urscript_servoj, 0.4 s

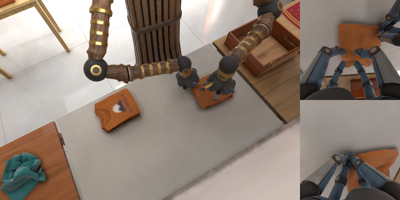R joints 42 58 -119 114 51 -66 34, 449 11 783, -2 26 -97, 66 73 18, 4, tips 0 -10 182, 8 1 183, 4 13 181, -6 1 182. L joints 40 52 -94 105 52 -102 113, 579 107 867, -5 9 -99, -66 -75 -4, 45, tips 0 32 179, 32 0 179, 0 -32 179, -32 0 179. Torso joints 430. Base. Camera 944 -361 1855, -42 9 -90, 35 93 -7
servoj([0.7253, 1.0114, -2.0785, 1.9821, 0.8980, -1.1499, 0.5982]) # right
rq_move(250) # right
set_thumb([0.000, -0.010, 0.182]) # right
set_index([0.008, 0.001, 0.183]) # right
set_middle([0.004, 0.013, 0.181]) # right
set_ring([-0.006, 0.001, 0.182]) # right
servoj([0.7008, 0.9149, -1.6384, 1.8265, 0.9145, -1.7766, 1.9681]) # left
rq_move(196) # left
set_thumb([0.000, 0.032, 0.179]) # left
set_index([0.032, 0.000, 0.179]) # left
set_middle([0.000, -0.032, 0.179]) # left
set_ring([-0.032, 0.000, 0.179]) # left
set_torso([0.430])
set_base([0.000, 0.000, 0.0000])

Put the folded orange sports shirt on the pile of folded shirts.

servoj([0.7257, 1.0076, -2.0838, 1.9757, 0.8916, -1.1434, 0.5951]) # right
rq_move(255) # right
set_thumb([0.000, 0.020, 0.161]) # right
set_index([-0.035, 0.000, 0.153]) # right
set_middle([0.000, -0.027, 0.153]) # right
set_ring([0.035, 0.000, 0.153]) # right
servoj([0.4726, 0.9454, -1.5811, 1.6453, 0.8997, -1.7796, 2.0185]) # left
set_torso([0.429])
set_base([0.000, 0.000, -0.0001])
